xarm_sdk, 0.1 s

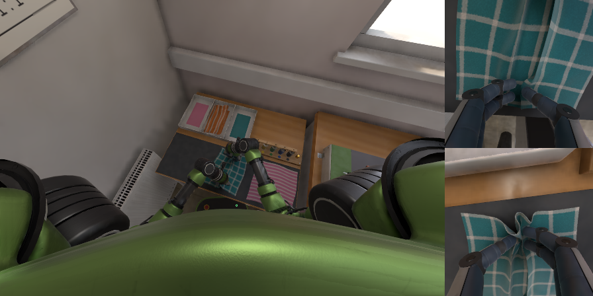R 407 -81 15, 0 -1 -100, -39 -92 1, 10, tips 0 -13 143, 12 14 145, -12 14 145. L 259 0 15, 0 0 -100, -39 -92 0, 8, tips 0 13 142, 12 -12 145, -12 -13 144. Base. Head -3 66. Camera 91 -3 877, 41 -2 -91, -5 -100 0
right.set_servo_cartesian([407.1, -81.1, 15.2, 179.4, -0.1, -23.0])
right.set_gripper_position(68)
right.move_thumb(0.0, -12.7, 142.6)
right.move_index(11.5, 14.4, 144.8)
right.move_middle(-11.5, 14.5, 144.6)
left.set_servo_cartesian([259.0, -0.1, 15.1, -179.8, 0.0, -23.0])
left.set_gripper_position(55)
left.move_thumb(0.0, 12.9, 142.2)
left.move_index(11.5, -12.3, 144.6)
left.move_middle(-11.5, -12.5, 144.5)
base.move(0.0, 0.0, 0.0)
head.move(-3.1, 66.0)

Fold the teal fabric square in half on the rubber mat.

right.set_servo_cartesian([405.9, -82.9, 13.6, 179.2, 0.0, -23.0])
right.set_gripper_position(0)
right.move_thumb(0.0, -5.9, 140.6)
right.move_index(11.5, 8.5, 143.3)
right.move_middle(-11.5, 9.1, 143.2)
left.set_servo_cartesian([259.3, -0.5, 15.1, -179.6, 0.0, -23.0])
left.set_gripper_position(1)
left.move_thumb(0.0, 6.7, 140.3)
left.move_index(11.5, -6.9, 143.1)
left.move_middle(-11.5, -7.1, 143.0)
base.move(0.0, 0.1, 0.0)
head.move(-3.1, 65.9)
